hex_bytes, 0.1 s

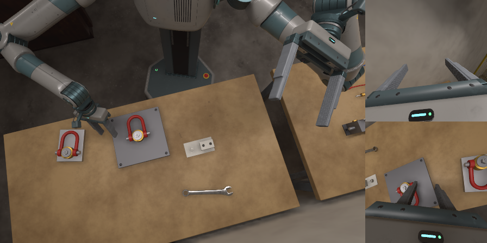R -331 996 172, 17 91 -37, -95 26 20, 60. L 243 458 130, -36 7 -93, -86 -40 30, 128. Camera 1976, 0 98 22, 100 0 0

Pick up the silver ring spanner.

81184B7EB85081E7308807FF805801800800800000
